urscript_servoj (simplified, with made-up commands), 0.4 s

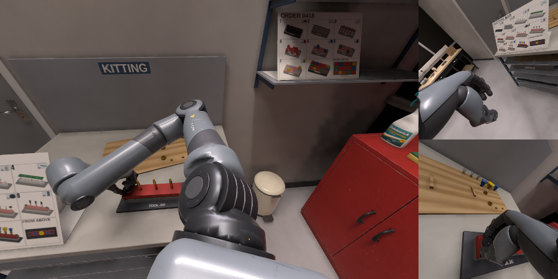R joints 52 82 -64 127 68 -112 160, 459 -359 927, 0 -1 -100, -24 -97 1, 21, tips 16 28 123, 25 64 124, 6 67 124, -13 40 65. L joints 76 126 -60 142 105 -51 25, 452 300 1129, 0 0 -100, -96 29 0, 32, tips 17 -22 124, 26 -71 124, 6 -71 124, -13 -40 67. Torso joints 645. Base. Head -77 36. Camera 71 -85 1415, 18 -78 -59, -98 -22 0
right: servoj([0.8993, 1.4286, -1.1238, 2.2080, 1.1947, -1.9548, 2.7929])
right: rq_move(199)
right: set_thumb([0.016, 0.028, 0.123])
right: set_index([0.025, 0.064, 0.124])
right: set_middle([0.006, 0.067, 0.124])
right: set_ring([-0.013, 0.040, 0.065])
left: servoj([1.3224, 2.1965, -1.0523, 2.4823, 1.8344, -0.8961, 0.4291])
left: rq_move(169)
left: set_thumb([0.017, -0.022, 0.124])
left: set_index([0.026, -0.071, 0.124])
left: set_middle([0.006, -0.071, 0.124])
left: set_ring([-0.013, -0.040, 0.067])
set_torso([0.645])
set_base([0.000, 0.000, 0.0000])
set_head([-1.3491, 0.6363])

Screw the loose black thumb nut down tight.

right: servoj([0.8151, 1.6223, -1.1711, 2.3948, 0.8671, -1.6422, 2.3193])
right: rq_move(177)
right: set_thumb([0.016, 0.024, 0.123])
right: set_index([0.025, 0.068, 0.124])
right: set_middle([0.006, 0.071, 0.124])
left: servoj([1.3221, 2.1948, -1.0522, 2.4815, 1.8345, -0.8969, 0.4297])
left: rq_move(170)
left: set_ring([-0.013, -0.040, 0.066])
set_base([0.000, 0.000, 0.0002])
